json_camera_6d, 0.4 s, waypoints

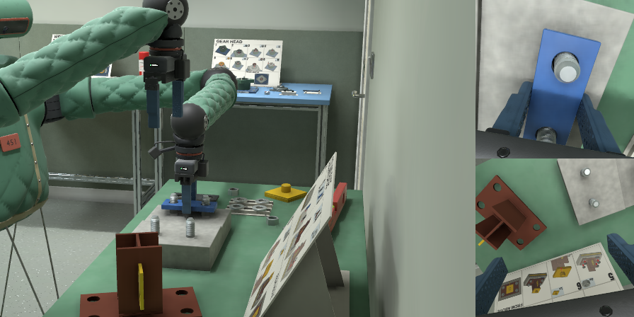R -141 -83 1379, -2 97 25, 29 -23 93, 110. L -118 114 1709, -2 97 25, 15 -24 96, 48. Camera 602, 2 -97 -24
{"right": {"position": [-0.141, -0.083, 1.379], "rotation": [-0.956, -0.087, 0.280, 0.292, -0.230, 0.928], "gripper": 0.110}, "left": {"position": [-0.118, 0.114, 1.709], "rotation": [-0.988, -0.054, 0.145, 0.154, -0.241, 0.958], "gripper": 0.048}}

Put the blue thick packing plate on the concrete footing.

{"right": {"position": [-0.141, -0.083, 1.379], "rotation": [-0.956, -0.086, 0.280, 0.292, -0.229, 0.928], "gripper": 0.110}, "left": {"position": [-0.119, 0.121, 1.710], "rotation": [-0.988, -0.054, 0.145, 0.153, -0.241, 0.958], "gripper": 0.038}}
